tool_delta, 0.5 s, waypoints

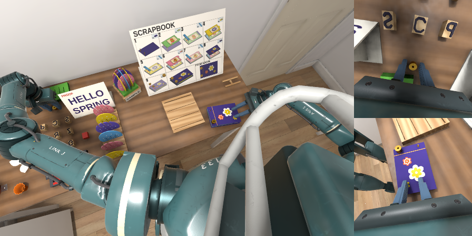R 308 701 308, -62 78 -12, -19 -1 98, 28. L -549 724 327, 1 100 0, -97 0 -26, 32. Base. Camera 1596, 4 93 36, 100 -4 0

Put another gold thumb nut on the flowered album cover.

R497499505500499500500 L499500501500500500477 B500500500
